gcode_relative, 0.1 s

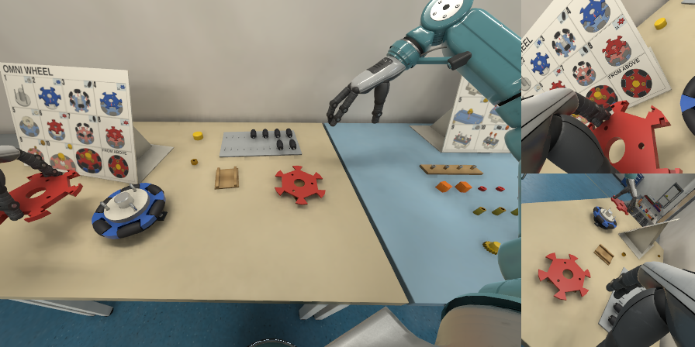R 499 -419 167, 0 0 -100, 34 94 0, 96, tips 15 -10 124, 24 104 125, 6 104 126. L 597 310 106, 1 0 -100, -98 18 -1, 95, tips 15 10 124, 24 -99 126, 6 -99 126. Base. Head -23 44. Camera 202 -31 383, 66 -27 -70, -38 -92 0

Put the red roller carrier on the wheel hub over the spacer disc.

T1 G91 G1 X0.0 Y0.0 Z0.0 A0.0 B0.0 C0.0 S95.5
T2 G91 G1 X-7.9 Y-21.2 Z2.0 A-0.1 B-0.1 C-2.5 S79.9
